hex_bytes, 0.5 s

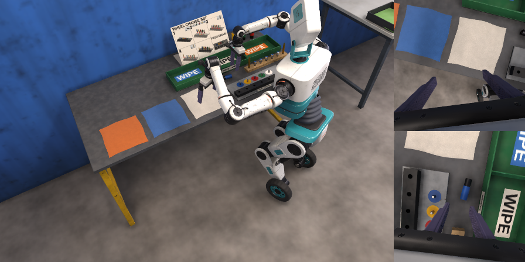R 147 1344 1729, -10 99 -4, -45 -1 89, 55. L -43 1245 1355, -16 98 13, 65 0 76, 128. Base. Camera 2264, -6 76 65, 100 8 0

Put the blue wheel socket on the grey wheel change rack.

93B8878FD7CEB868BF99C800800800800800800000800800800
